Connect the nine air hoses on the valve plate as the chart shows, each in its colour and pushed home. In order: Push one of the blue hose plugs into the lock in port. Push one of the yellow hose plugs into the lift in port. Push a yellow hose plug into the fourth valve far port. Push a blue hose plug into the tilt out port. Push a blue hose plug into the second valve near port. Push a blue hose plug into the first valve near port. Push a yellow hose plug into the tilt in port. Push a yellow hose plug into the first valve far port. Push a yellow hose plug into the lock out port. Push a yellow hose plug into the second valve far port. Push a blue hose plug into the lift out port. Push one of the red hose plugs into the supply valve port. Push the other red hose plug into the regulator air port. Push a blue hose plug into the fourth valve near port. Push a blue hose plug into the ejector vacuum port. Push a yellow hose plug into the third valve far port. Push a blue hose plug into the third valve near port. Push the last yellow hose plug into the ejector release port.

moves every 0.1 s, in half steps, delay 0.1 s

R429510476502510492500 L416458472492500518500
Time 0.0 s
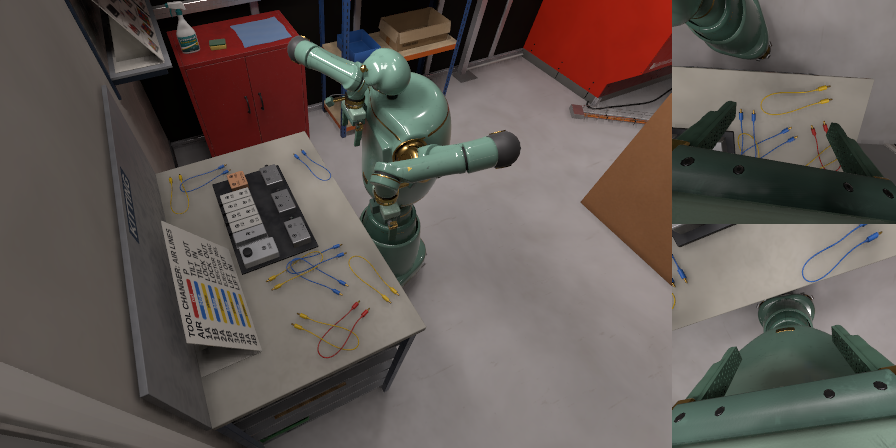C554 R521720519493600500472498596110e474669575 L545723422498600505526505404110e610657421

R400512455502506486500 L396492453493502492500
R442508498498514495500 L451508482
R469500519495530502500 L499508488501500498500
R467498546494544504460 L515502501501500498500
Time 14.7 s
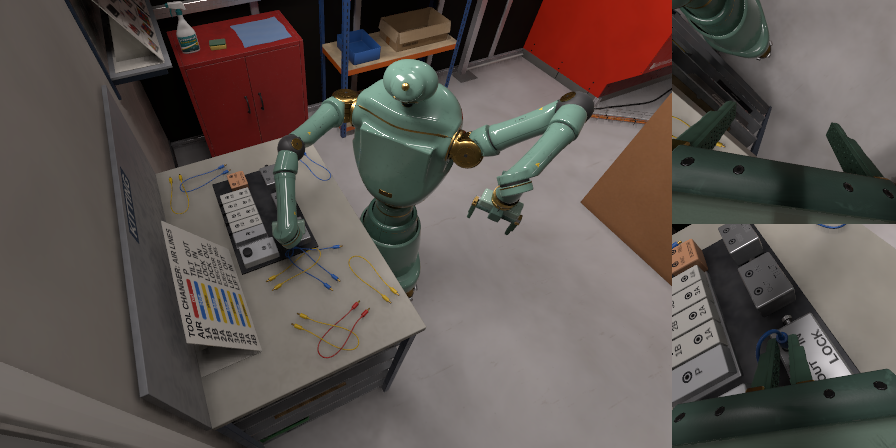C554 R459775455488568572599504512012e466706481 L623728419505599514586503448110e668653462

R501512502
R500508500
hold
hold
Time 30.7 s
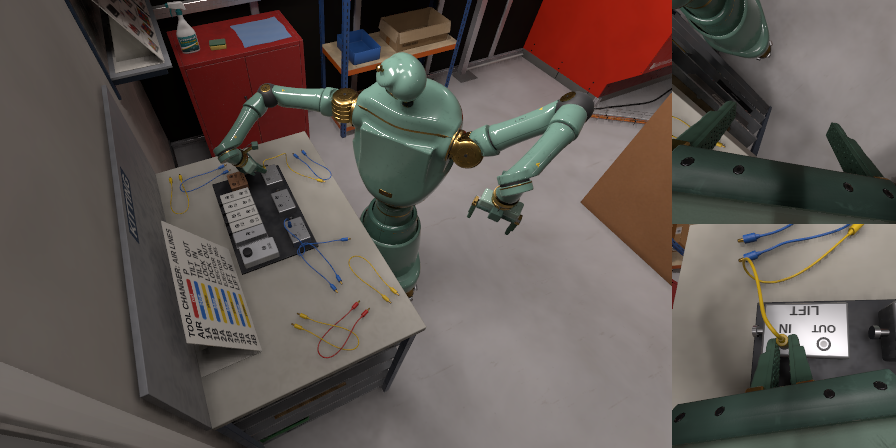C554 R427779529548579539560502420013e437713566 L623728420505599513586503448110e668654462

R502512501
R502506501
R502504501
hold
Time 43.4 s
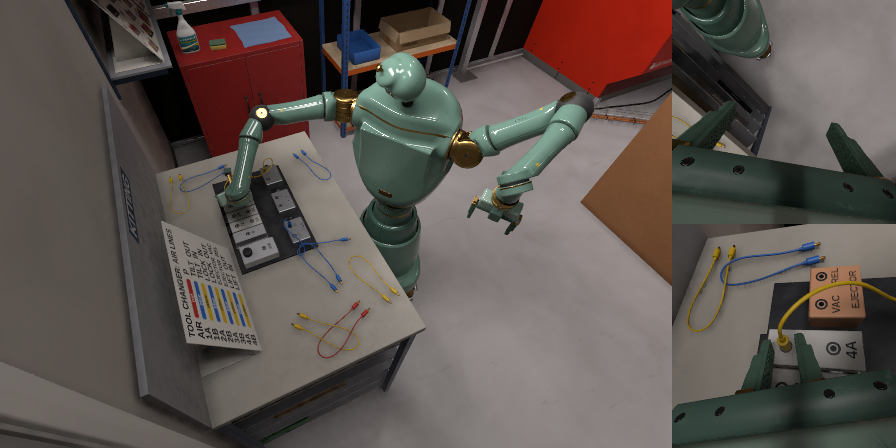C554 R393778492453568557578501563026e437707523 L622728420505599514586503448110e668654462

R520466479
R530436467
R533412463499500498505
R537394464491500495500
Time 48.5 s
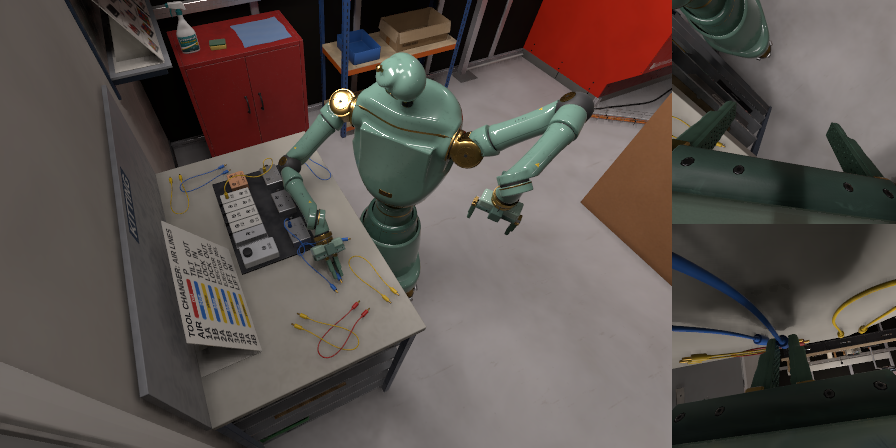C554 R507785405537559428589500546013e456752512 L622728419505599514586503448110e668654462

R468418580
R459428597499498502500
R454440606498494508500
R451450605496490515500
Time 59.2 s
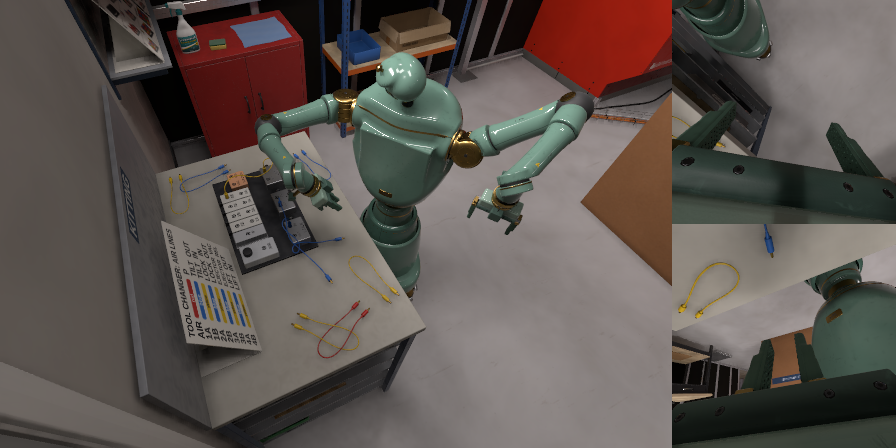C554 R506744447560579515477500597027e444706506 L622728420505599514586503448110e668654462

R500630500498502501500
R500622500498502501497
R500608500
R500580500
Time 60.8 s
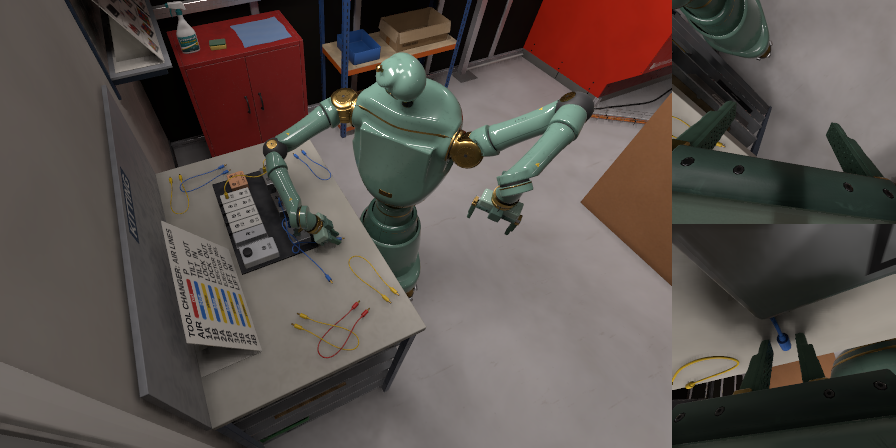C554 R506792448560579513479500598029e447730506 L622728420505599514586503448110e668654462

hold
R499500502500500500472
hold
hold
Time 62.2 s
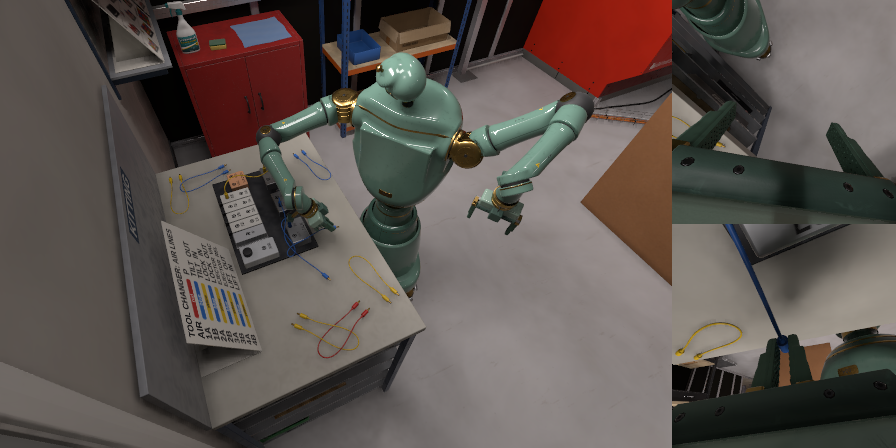C554 R499773450555584503475513596012e441720515 L622728419505599514586503448110e668654462

R409448529457482528500
R405460530456480531500
R403468529457480536500
R402476531458480538500
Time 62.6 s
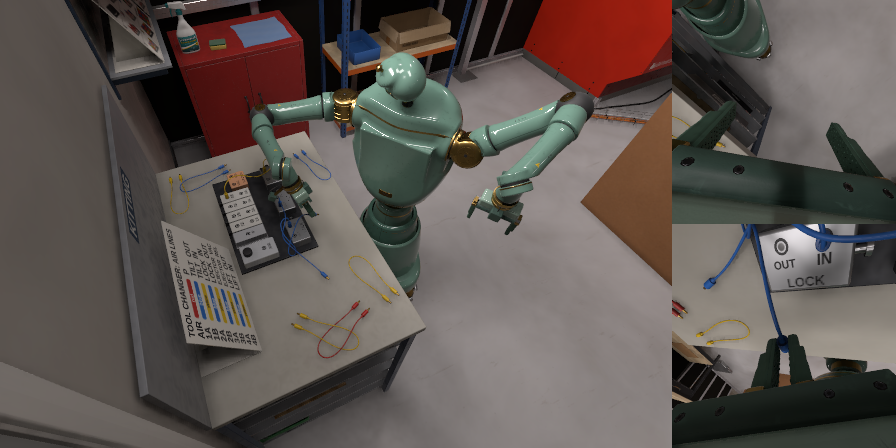C554 R478761456537590479456537582012e434711540 L622728420505599514586503448110e668654462

R400482531460480541500
R398488530463482544500
R400492531465482544500
R400498531466482547500
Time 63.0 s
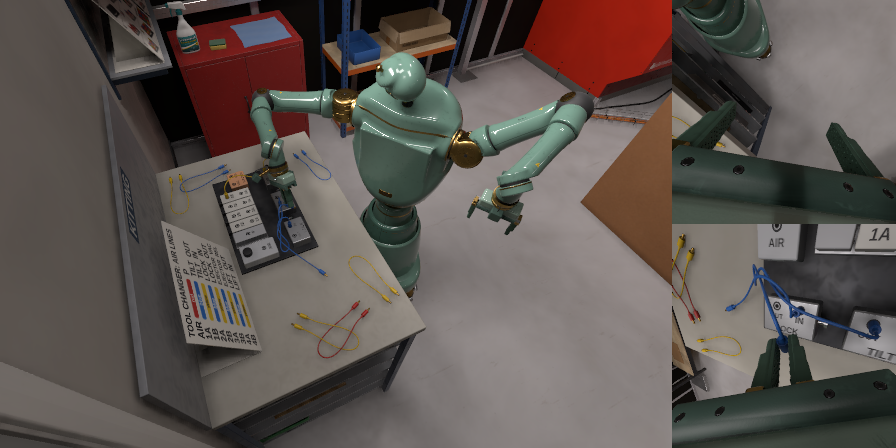C554 R457758462515589456434542562012e436710560 L622728420505599514586503448110e668654462

R398504530470484550500
R400510531471486552500
R400518531474486551500
R407526528478488550500
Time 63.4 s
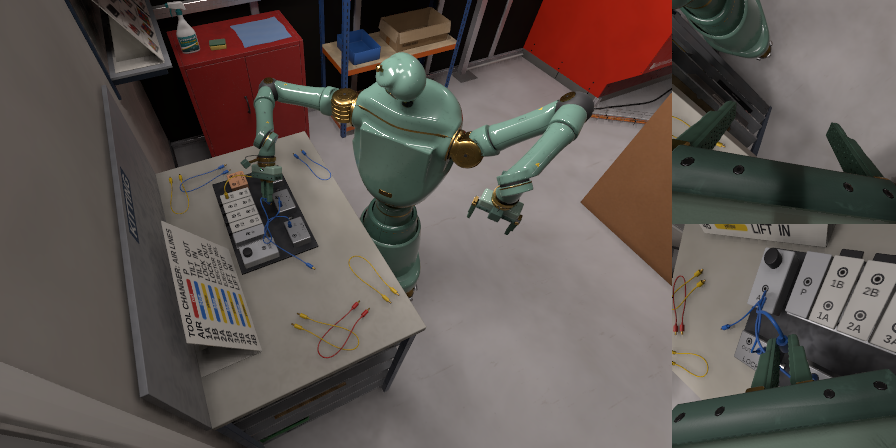C554 R438759468494580440416529546012e440710573 L622728420505599514586503448110e668654462

R416534525481492547500
R435542519486496538500
R453544514491498526500
R473538509496498515500
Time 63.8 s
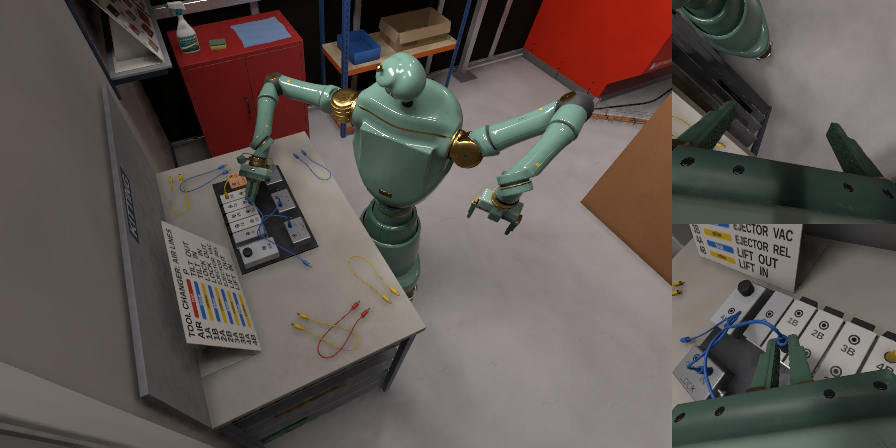C554 R421766473476566428407506537012e444710581 L622728420505599514586503448110e668654462

R489530503
R498516501
hold
hold
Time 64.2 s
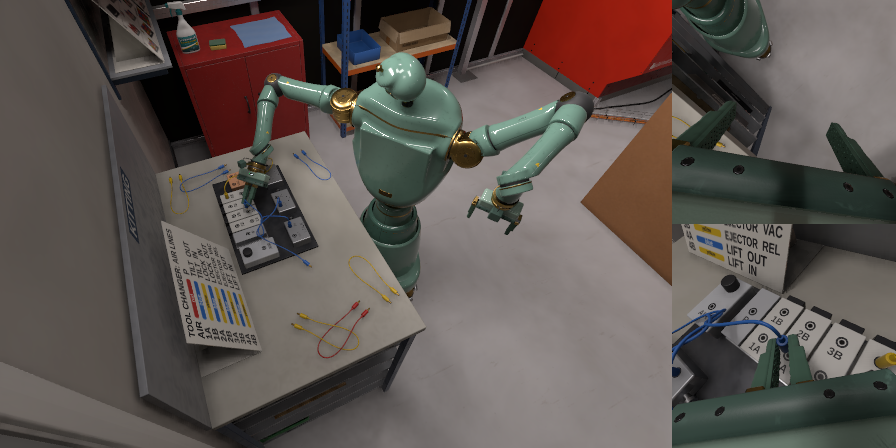C554 R418772474472562427407500536012e443711581 L622728420505599514586503448110e668654462

R500510500501502498500
R502522501
R502520501
R501512502
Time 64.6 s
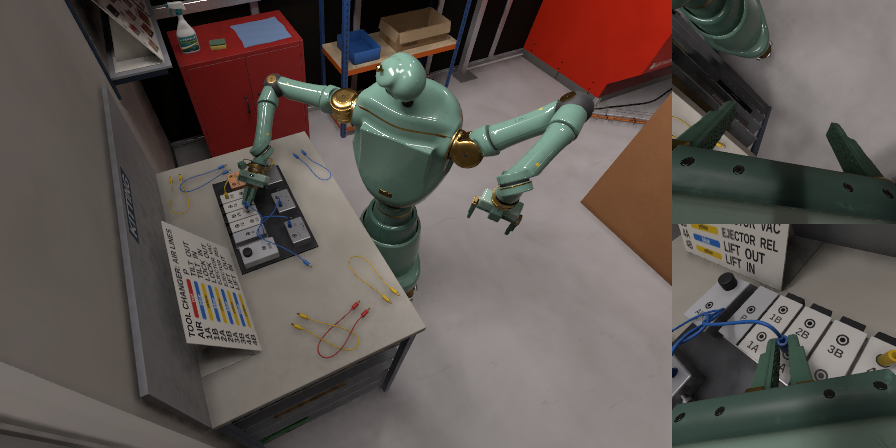C554 R418774474472563427407501536012e443711580 L622728420505599514586503448110e668654462

R499510502
R500514500
hold
hold
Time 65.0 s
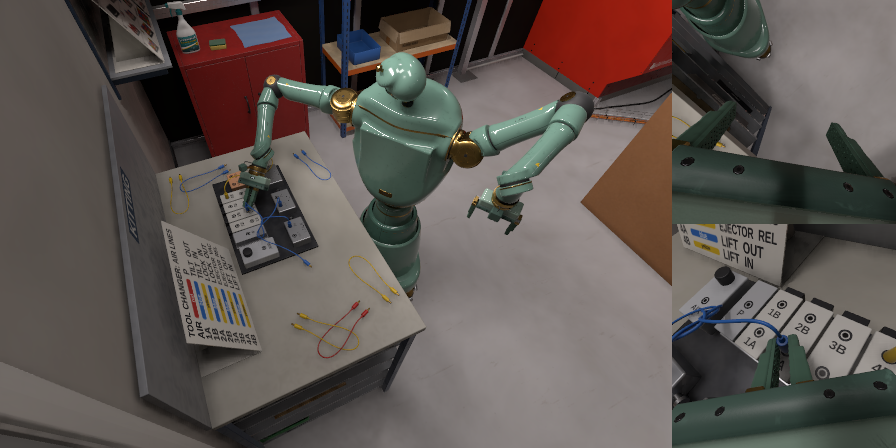C554 R418777474472563427407501536012e443712579 L622728420505599513586503448110e668654462

R500504500502500499500
hold
hold
hold
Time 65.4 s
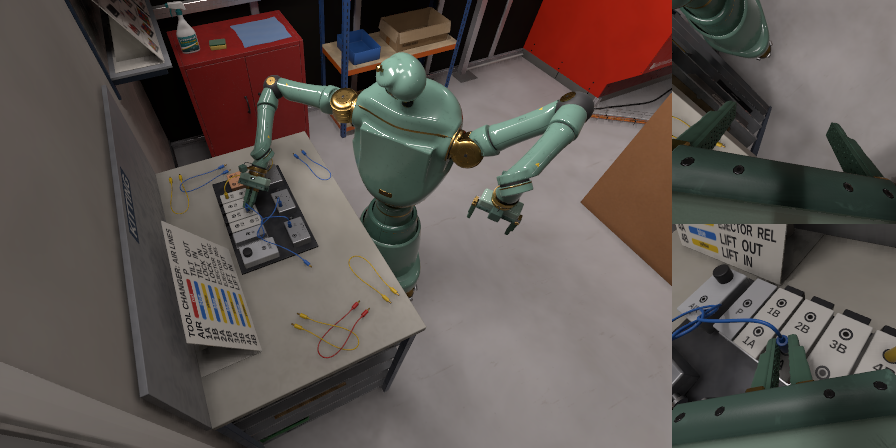C554 R418777474472563428407501536012e442712579 L622728420505599514586503448110e668654462

R500508500
R500516500
R500522500
R498526499
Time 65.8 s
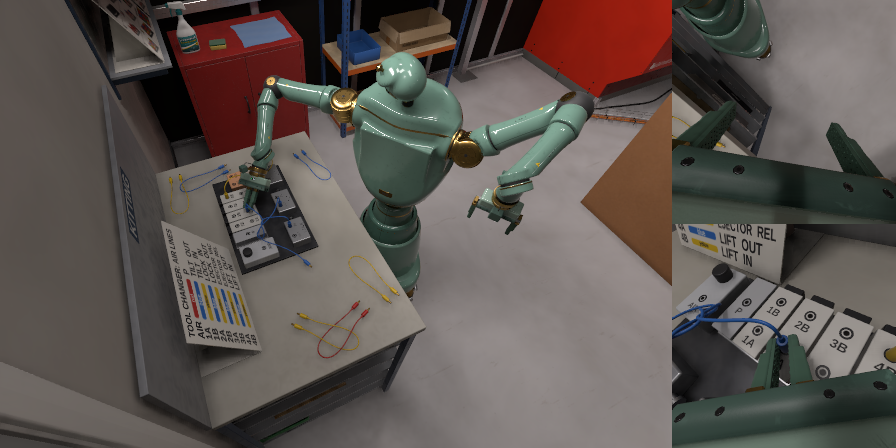C554 R418778474472563427407500536012e442712579 L623728420505599513586503448110e668654462

R498524499
hold
R498512499
R498508499
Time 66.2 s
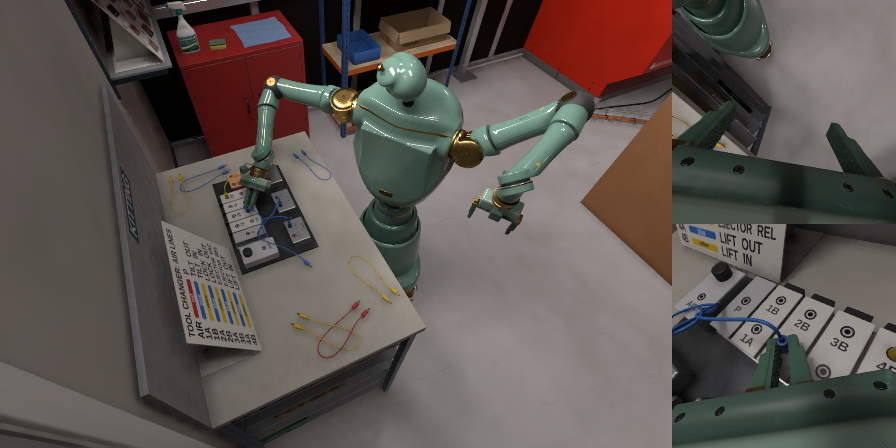C554 R418779474472562427407501536012e442712578 L623728420505599513586503448110e668654462

R500506500
hold
hold
R498502499
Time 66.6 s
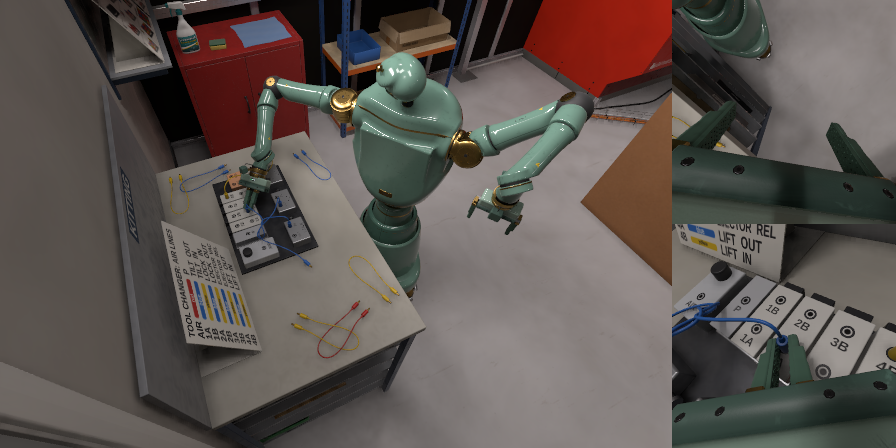C554 R418779474472563427407501536012e442712578 L623728420505599514586503448110e668654462

R498498499502500501515
R498498499500500500514
R500498500
hold
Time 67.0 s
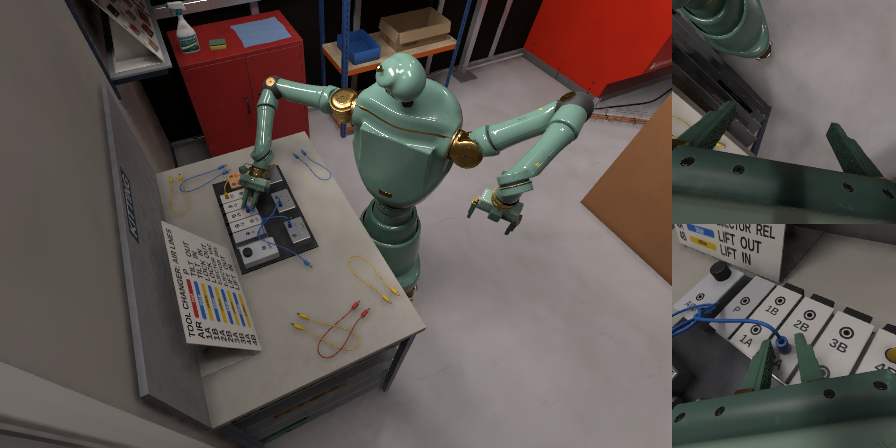C554 R418779474472563427407501536026e442712578 L622728420505599514586503448110e668654462

hold
hold
R506486514
R512468530
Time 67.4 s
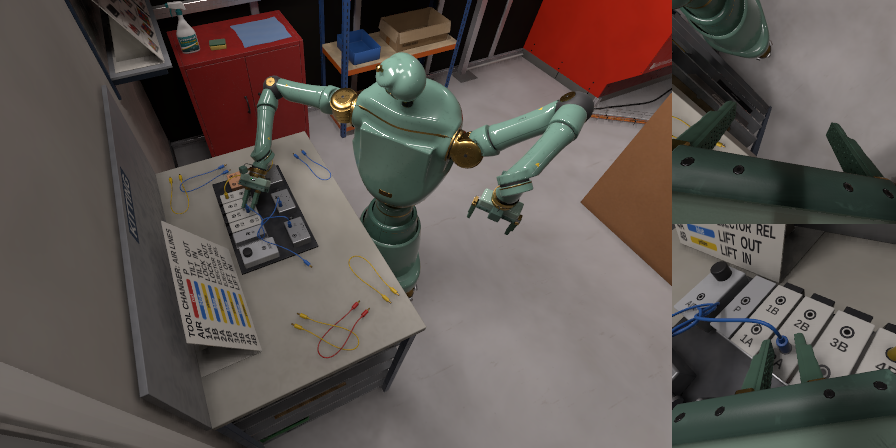C554 R418778475473563427407501536026e443712580 L622728419505599514586503448110e668654462

R517438544
R522414541501502496505
R524396517501508482500
R529392485499514466500
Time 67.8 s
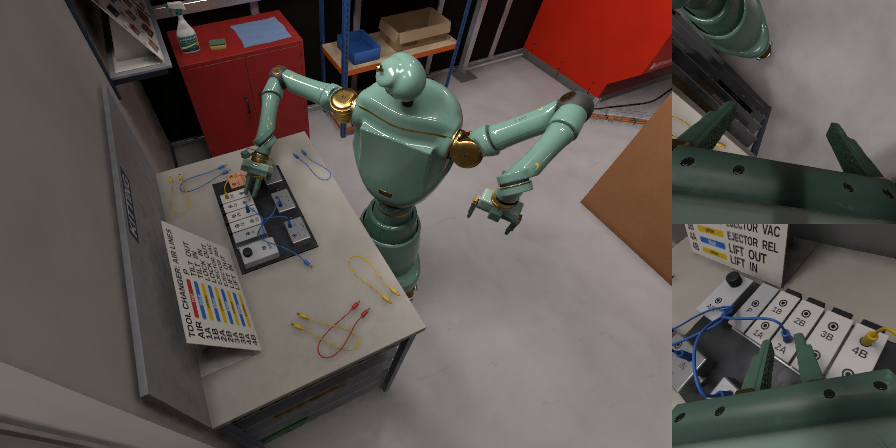C554 R422765482472564428408503538026e448707588 L622728420505599513586503448110e668654462

R544402454501520452500
R559422437503526445505
R568446425504530441500
R572468420506534441497
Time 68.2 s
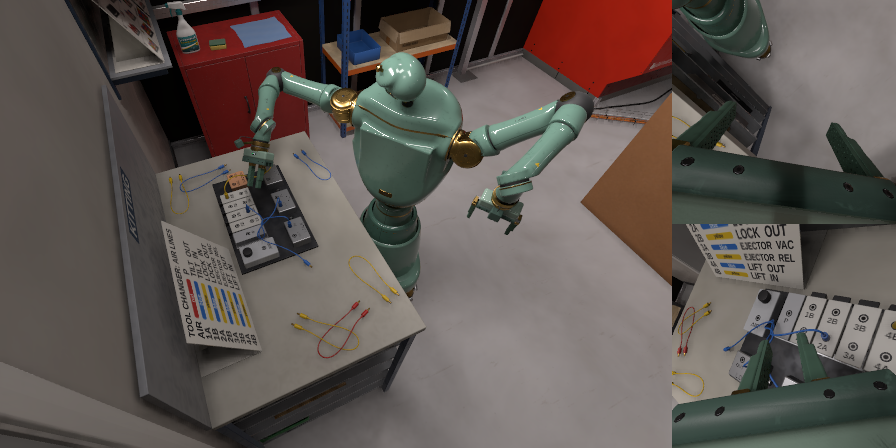C554 R433745470486573433425536555031e443708580 L622728420505599513586503448110e668654462

R572486420508536442500
R572496420510536442500e466512389
R571502422513538444500e474506389
R569504423515538444500
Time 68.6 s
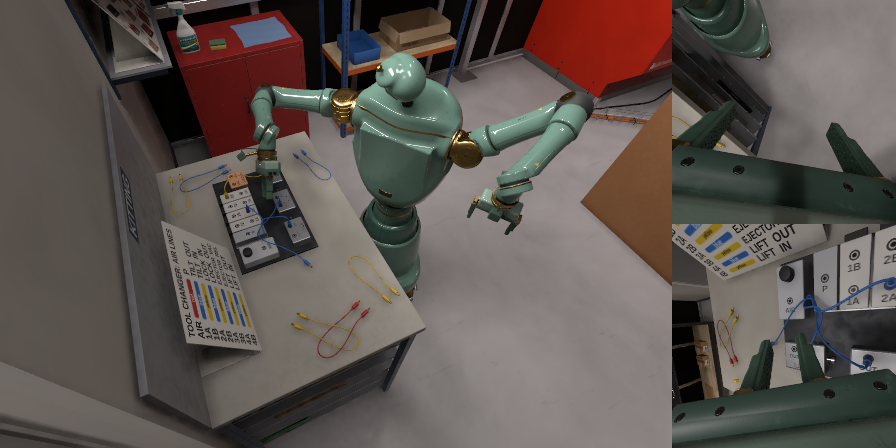C554 R448744454501581441462554575028e435711556 L622728420505599513586503448110e668654462

R568506425519540447500
R568508425520540450500
R569514423522542450500
R568526425523542453500
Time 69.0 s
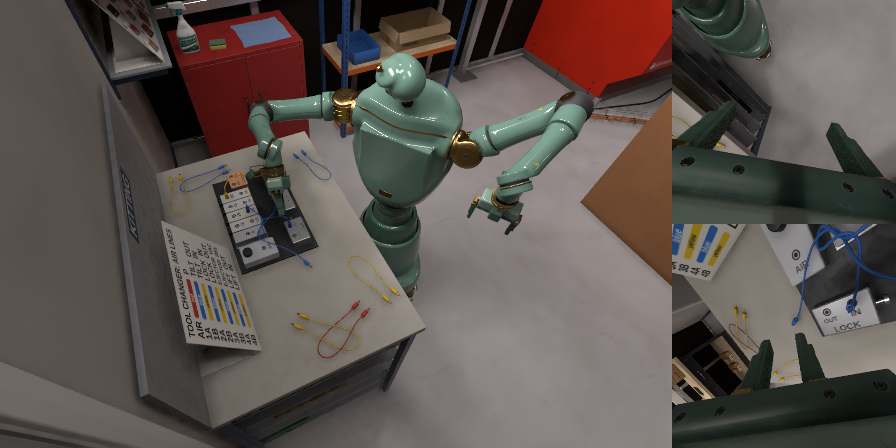C554 R462746438516586452507548588028e435713533 L622728420505599513586503448110e668654462

R563544430527542455500
R557562435529542456500
R548584445530542460500
R536600458528540464500
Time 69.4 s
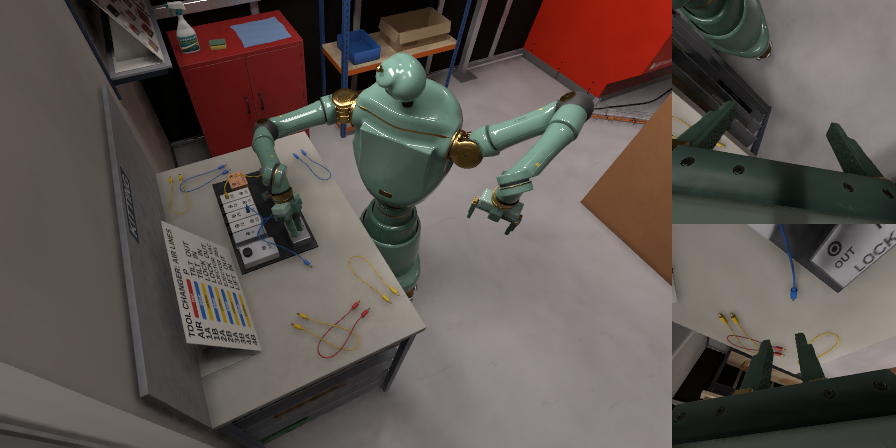C554 R474759424531588464545520587028e441721514 L622728419505599513586503448110e668654462

R522604473524532471500
R512598485518522480500
R504576495509512490500
R501552498
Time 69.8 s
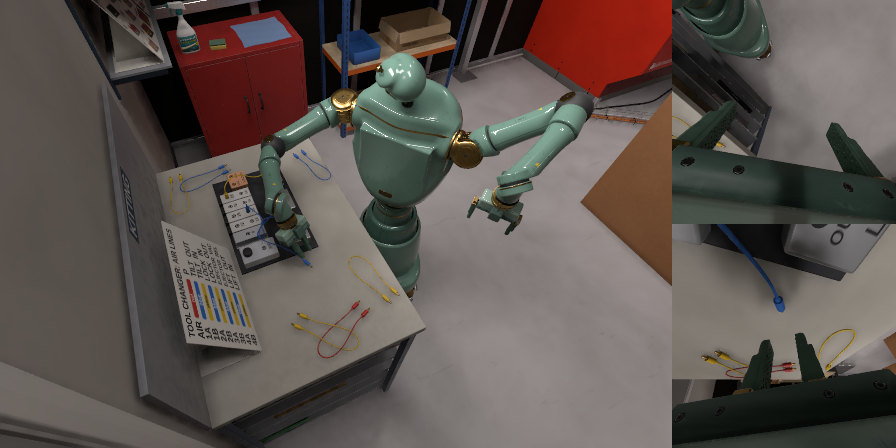C554 R478778420539587470561499579028e446731508 L622728419505599514586503448110e668654462

R498526501
R499508502499500502500
hold
hold
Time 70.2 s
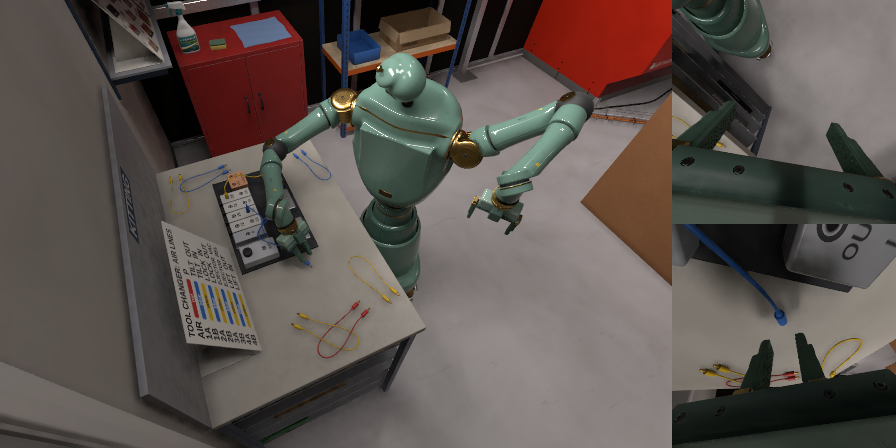C554 R478781420538587470562500579028e447732508 L622728420505599514586503448110e668654462

R499518502
R499534502500498500500
R499538502
R499532502
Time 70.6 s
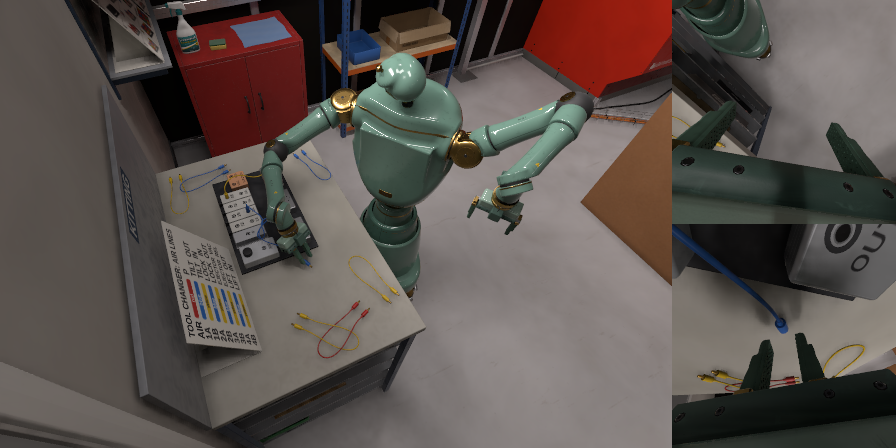C554 R478786420538587471561500579028e447734508 L622728420505599514586503448110e668654462

R499524502
R500514500
hold
hold
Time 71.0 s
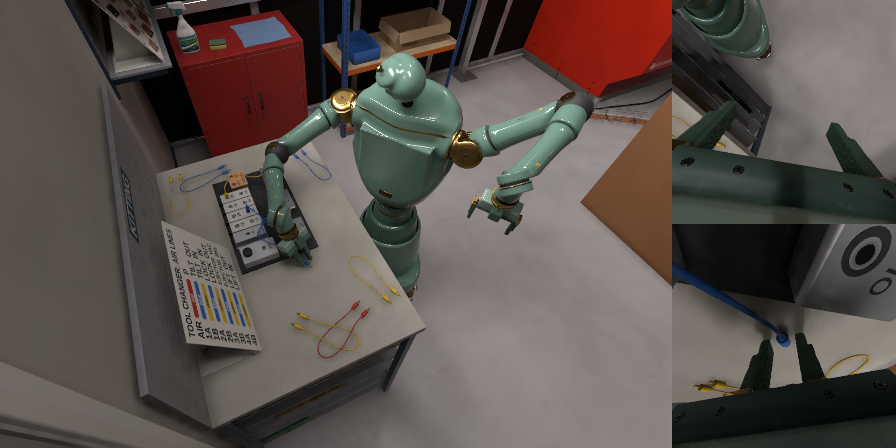C554 R478790420539587471561500579028e448736508 L622728420505599514586503448110e668654462

R499500502500500500472
hold
hold
hold
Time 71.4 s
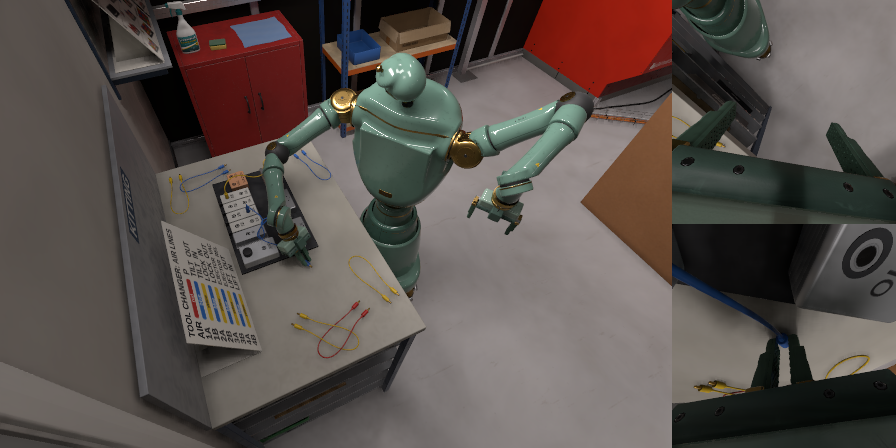C554 R478790420539587471561500579013e448736508 L622728420505599514586503448110e668654462

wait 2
R500478500
R500454500
R499420502505502505500
R501396504512502509500
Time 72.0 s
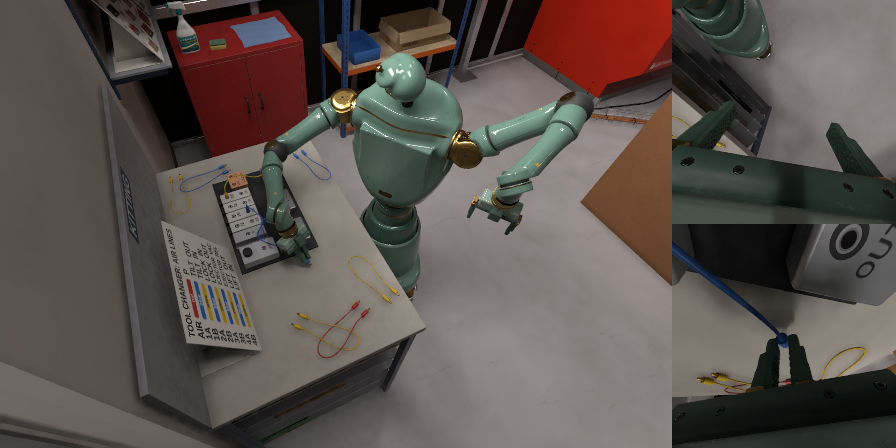C554 R478782420537588471562500579013e447732508 L622728420505599514586503448110e668654462

R496380507519502515500
R491380512524504519500
R477384523529506523500
R461392535531506523500
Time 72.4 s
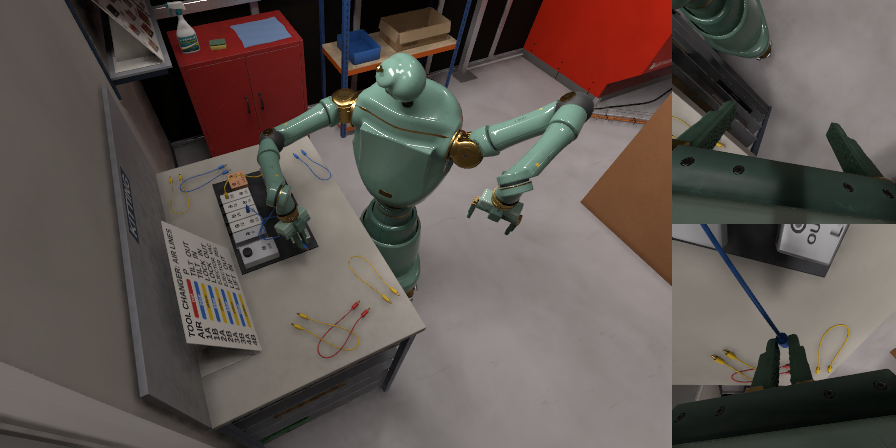C554 R476761422527595482564497577013e446718503 L622728419505599514586503448110e668654462

R444406547532506525500
R426424558533508530500
R413446567535508532500
R405466574535508532500
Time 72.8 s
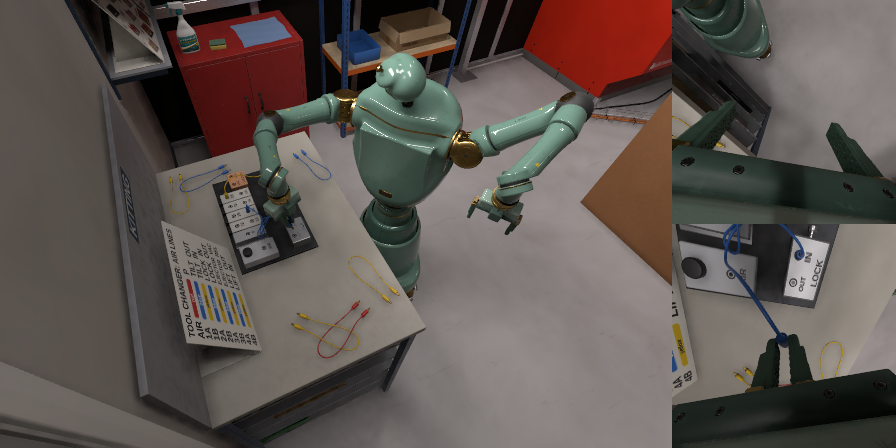C554 R462743432507600503569493572013e448698502 L622728419505599514586503448110e668654462

R402482577533508532500
R400494578532508534500
R400512578530508535500
R405532573530508533500e491500516
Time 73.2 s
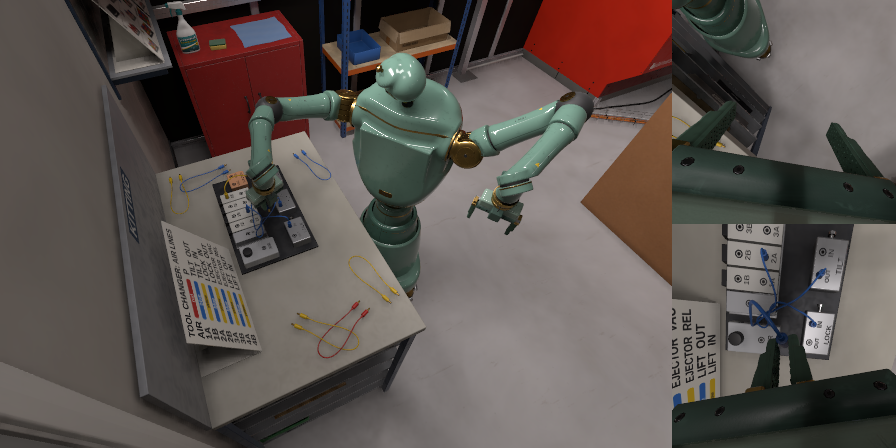C554 R442740448485596525574494567013e448687506 L622728420505599514586503448110e668654462

R418560563528506533500
R432582550525506530500
R451596536522504527500
R469598523517502521500
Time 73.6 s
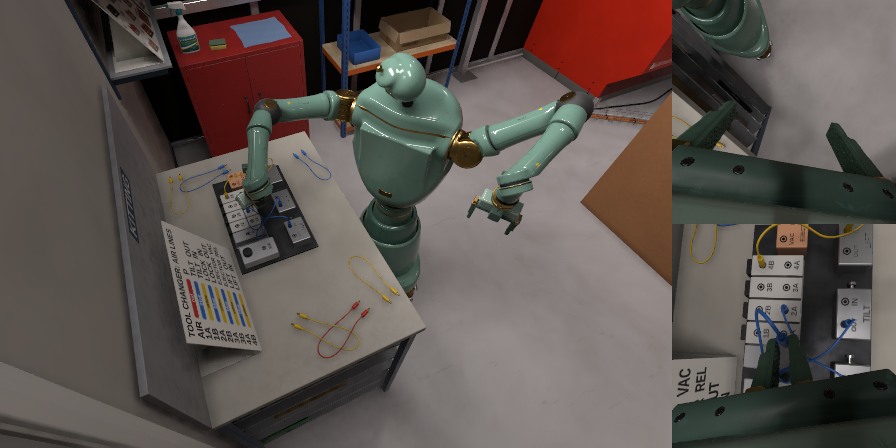C554 R426753460467584543578498562013e446690507 L622728420505599514586503448110e668654462

R484588512510502515500
R494570507506502510500
R498550501
R500532500
